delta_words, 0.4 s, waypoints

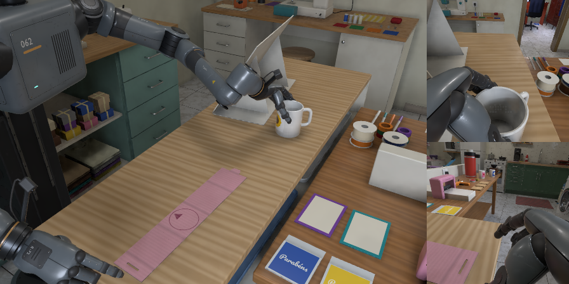R -215 557 438, 46 82 35, 76 -16 -63, 54, tips 17 -1 124, 28 94 125, 6 44 75, -13 40 66. L 238 543 1013, 59 79 -17, -28 0 -96, 73, tips 16 -4 124, 28 -95 126, 6 -93 125, -17 -91 121. Camera 616, 0 54 84, 100 0 0

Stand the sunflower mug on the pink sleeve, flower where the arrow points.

R open 1t500500500i500500500m500500500r500500500 L left 1 up 7 away 1 tipaway 0 close 17t502466496i499517501m500513499r500501500
